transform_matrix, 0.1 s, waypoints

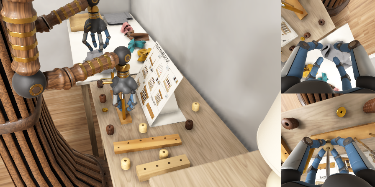R 371 -13 61, 0 0 -100, 84 54 0, 31, tips 0 -25 178, 26 0 179, 0 26 179, -27 0 178. L 307 406 214, 0 0 -100, -98 -21 0, 59, tips 0 39 179, 39 0 179, 0 -39 179, -39 0 179. Base. Camera 176 -1028 836, 22 80 -56, 96 -27 -2
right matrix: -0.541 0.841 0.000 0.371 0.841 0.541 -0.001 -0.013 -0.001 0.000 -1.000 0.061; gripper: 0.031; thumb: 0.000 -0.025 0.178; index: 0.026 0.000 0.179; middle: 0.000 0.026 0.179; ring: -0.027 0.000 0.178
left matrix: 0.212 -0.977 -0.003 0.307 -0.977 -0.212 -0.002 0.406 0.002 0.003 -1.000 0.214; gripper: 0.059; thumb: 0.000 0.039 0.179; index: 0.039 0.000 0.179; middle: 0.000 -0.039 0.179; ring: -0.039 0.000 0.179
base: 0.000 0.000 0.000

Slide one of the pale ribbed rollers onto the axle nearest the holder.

right matrix: -0.533 0.846 0.003 0.371 0.846 0.533 0.002 -0.014 0.000 0.004 -1.000 0.062; gripper: 0.033; thumb: 0.000 -0.026 0.178; index: 0.027 0.000 0.179; middle: 0.000 0.027 0.179; ring: -0.028 0.000 0.178
left thumb: 0.000 0.039 0.180; index: 0.038 0.000 0.178; middle: 0.000 -0.039 0.178; ring: -0.039 0.000 0.178
